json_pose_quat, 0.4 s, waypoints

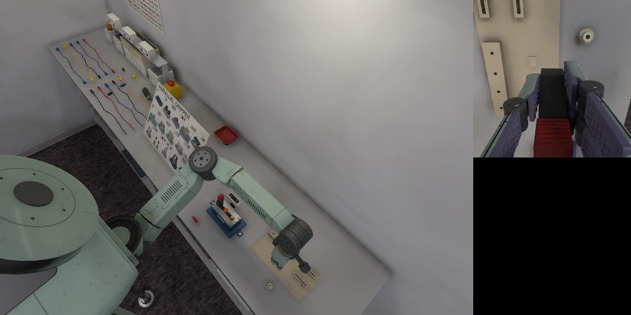R 554 -368 136, -1 1 -100, -99 13 1, 21. Base. Camera 235 -414 1094, 46 38 -81, 67 -74 3
{"arm": {"position": [0.554, -0.368, 0.136], "rotation": [0.001, -0.660, 0.751, 0.006], "gripper": 0.021}, "base": [0.000, 0.000, 0.000]}

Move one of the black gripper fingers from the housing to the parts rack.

{"arm": {"position": [0.547, -0.436, 0.112], "rotation": [0.000, -0.657, 0.754, 0.000], "gripper": 0.000}}
